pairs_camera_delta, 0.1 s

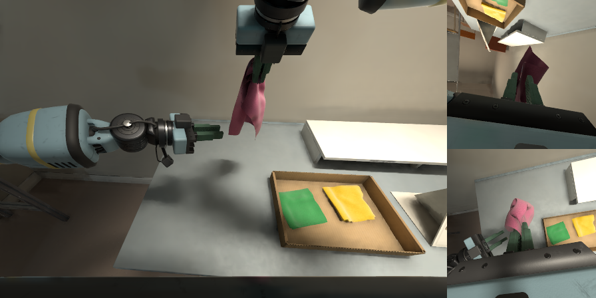R 77 -160 345, 1 28 96, 100 1 -1, 3. L -18 -48 439, 92 -6 38, -32 -68 66, 18. Base. Head 0 46. Camera 576, 0 -70 -72

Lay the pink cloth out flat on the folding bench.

R: position x=+0 y=+0 z=+0 grip=+2 | L: position x=+10 y=+0 z=+2 rotation rx=+0.0 ry=-2.1 rz=-1.4 | base forward=+0 left=+0 turn_left=+0.0
